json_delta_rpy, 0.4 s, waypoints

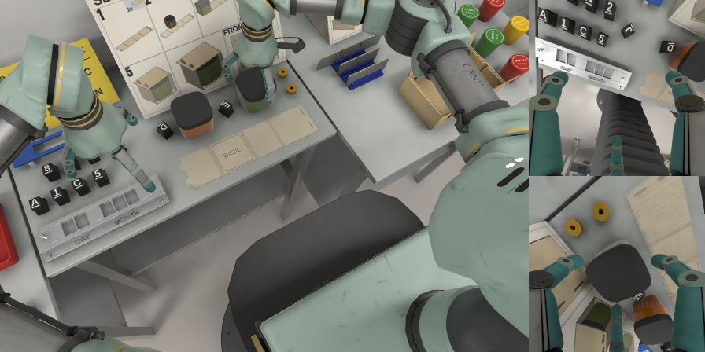R 590 -122 79, 0 0 -100, -50 87 0, 108, tips 0 -61 147, 54 31 147, -54 31 147. L 471 225 185, 0 0 -100, 79 -62 0, 142, tips 0 82 147, 71 -41 147, -71 -41 147. Base. Camera 110 147 785, 32 -22 -92, -47 -88 4

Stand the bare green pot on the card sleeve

{"right": {"position": {"x": -0.1, "y": 0.0, "z": -19.6}, "grip": 0.59, "thumb": {"thumb_x": 0.0, "thumb_y": 8.7, "thumb_z": 0.1}, "index": {"index_x": -10.5, "index_y": -5.6, "index_z": 0.0}, "middle": {"middle_x": 9.9, "middle_y": -5.7, "middle_z": 0.0}}, "left": {"position": {"x": 0.1, "y": 0.0, "z": 0.0}}, "base": {"forward": -0.1, "left": -0.1, "turn_left": 0.0}}
